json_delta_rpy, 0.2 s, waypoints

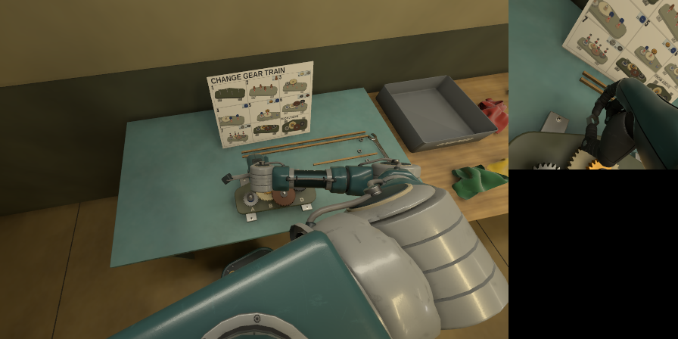R 408 -167 918, 1 0 -100, 95 -32 1, 5, tips 18 32 106, 19 60 108, 7 45 63, -10 43 56, -22 42 51. Base. Camera 109 -31 1614, 40 -19 -90, -43 -90 0

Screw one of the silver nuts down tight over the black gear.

{"arm": {"position": {"x": -32.1, "y": -44.3, "z": 4.6}, "rotation": {"roll": -0.1, "pitch": 0.2, "yaw": 0.0}, "grip": 0.00, "thumb": {"thumb_x": -0.1, "thumb_y": 3.6, "thumb_z": -1.3}, "index": {"index_x": 0.8, "index_y": -5.1, "index_z": -2.7}, "middle": {"middle_x": 0.0, "middle_y": 0.0, "middle_z": -0.1}, "ring": {"ring_x": -0.1, "ring_y": 0.2, "ring_z": -0.2}, "little": {"little_x": 0.4, "little_y": 0.0, "little_z": 0.0}}, "base": {"forward": 0.0, "left": -0.1, "turn_left": 0.0}}
